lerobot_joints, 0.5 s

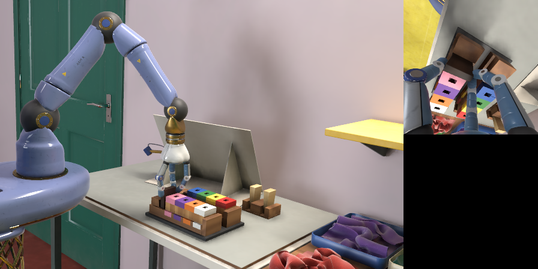R joints 16 31 -31 118 26 37 -63, 368 -270 104, 2 -2 -100, 100 -1 2, 35, tips 0 -56 148, 8 7 147, -6 7 147. Torso joints 574. Base. Camera -636 -1270 574, 73 65 -20, 67 -74 6
{"j1.pos": 15.6, "j2.pos": 30.7, "j3.pos": -30.7, "j4.pos": 117.7, "j5.pos": 25.8, "j6.pos": 36.5, "j7.pos": -63.1, "grip.pos": 24, "thumb_x.pos": 0.0, "thumb_y.pos": -55.9, "thumb_z.pos": 148.2, "index_x.pos": 8.0, "index_y.pos": 6.8, "index_z.pos": 146.9, "middle_x.pos": -6.4, "middle_y.pos": 6.8, "middle_z.pos": 147.2, "t1.pos": 574.1, "forward.pos": 0.0, "left.pos": 0.0, "turn_left.pos": 0.0}

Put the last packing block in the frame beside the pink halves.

{"j1.pos": 16.2, "j2.pos": 31.5, "j3.pos": -30.0, "j4.pos": 117.6, "j5.pos": 26.4, "j6.pos": 35.7, "j7.pos": -63.6, "grip.pos": 14, "thumb_x.pos": 0.0, "thumb_y.pos": -42.8, "thumb_z.pos": 148.5, "index_x.pos": 4.8, "index_y.pos": -1.4, "index_z.pos": 143.6, "middle_x.pos": -3.4, "middle_y.pos": -1.5, "middle_z.pos": 143.9, "t1.pos": 574.0, "forward.pos": 0.0, "left.pos": 0.2, "turn_left.pos": 0.0}
